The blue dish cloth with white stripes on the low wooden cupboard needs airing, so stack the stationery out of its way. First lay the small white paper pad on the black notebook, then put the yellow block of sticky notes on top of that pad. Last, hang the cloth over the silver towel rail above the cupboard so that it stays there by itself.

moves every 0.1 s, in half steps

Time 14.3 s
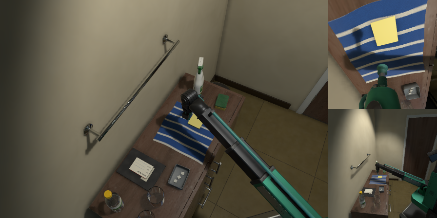C556 R520786430500600500585500448040e536744412

R570502567
R542500540
hold
hold
hold
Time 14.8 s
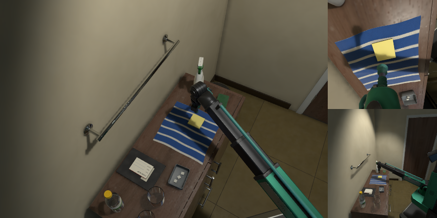C556 R530786440500600500585500448040e544744420

R500540496
R501578488500500500460
R501586488
R500572491
R500556496
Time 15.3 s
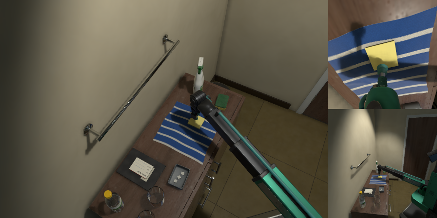C556 R530803437500600500585500448000e545759418

R499540498
R500530500
R500522500
R500512500
hold
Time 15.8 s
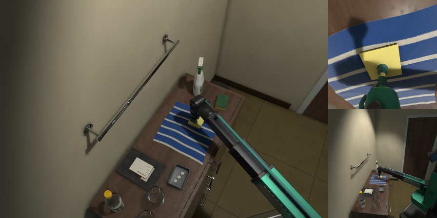C556 R530810437500600500585500448000e545765417

hold
R493476494
R485446487
R473424475
R459414462
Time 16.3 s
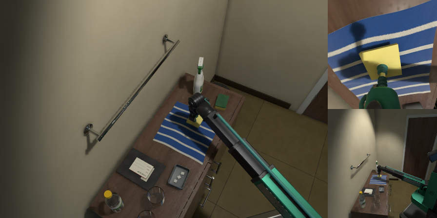C556 R527800434500600500585500448000e542756415

R441428447
R432454436
R425478431
R421490426500498500500
R422498428
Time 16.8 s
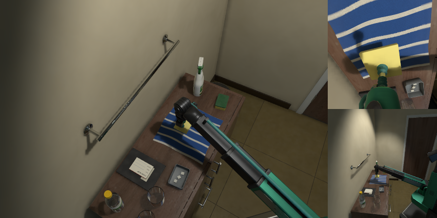C556 R508789417500600500586500448000e525746400

R418500425
R418500425
R421498426
R421498426
R418500425498498501500
